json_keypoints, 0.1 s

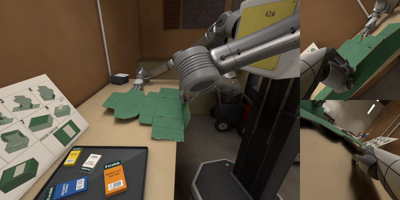R 565 -482 814, 14 38 -92, 31 86 40, 39, tips 31 105 101, 29 155 104, 5 166 109, -19 156 105. L 343 -138 911, 31 -10 -95, -83 46 -32, 0, tips 17 -42 133, 25 -57 136, 7 -55 135, -12 -52 130. Camera 636 527 1263, -14 -89 -43, -98 17 -4
{"right": {"points": [548.5, -527.8, 924.4, 555.6, -507.7, 802.6, 574.1, -456.9, 826.4], "thumb": [30.6, 105.1, 100.6], "index": [28.7, 154.5, 104.4], "middle": [4.7, 166.2, 109.3], "ring": [-19.3, 156.4, 104.9]}, "left": {"points": [305.7, -125.5, 1024.3, 334.5, -133.3, 907.7, 351.1, -142.6, 914.1], "thumb": [17.1, -41.7, 133.4], "index": [25.2, -56.9, 135.6], "middle": [6.9, -54.7, 135.0], "ring": [-11.8, -52.2, 130.1]}}

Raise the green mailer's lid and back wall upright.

{"right": {"points": [548.8, -527.6, 924.6, 556.0, -507.6, 802.9, 574.4, -456.9, 826.5], "thumb": [30.8, 105.0, 100.7], "index": [28.7, 154.7, 104.1], "middle": [4.8, 165.9, 109.0], "ring": [-19.3, 156.4, 104.8]}, "left": {"points": [304.2, -124.9, 1019.8, 334.2, -133.1, 903.4, 350.8, -142.5, 910.1], "thumb": [11.1, -58.6, 127.4], "index": [22.7, -45.8, 131.0], "middle": [6.5, -51.9, 133.3], "ring": [-10.8, -51.7, 130.1]}}
